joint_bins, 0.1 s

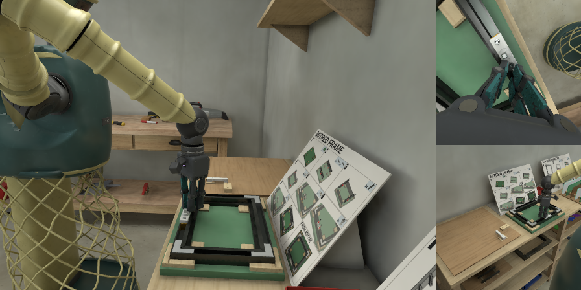R joints 137 48 22 116 -72 -53 -4, 648 -356 931, 1 0 -100, -74 67 -1, 14. Torso joints 654. Camera 814 -1078 1294, -13 96 -25, 99 14 3

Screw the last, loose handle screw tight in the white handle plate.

127 132 131 130 124 125 94 31 128
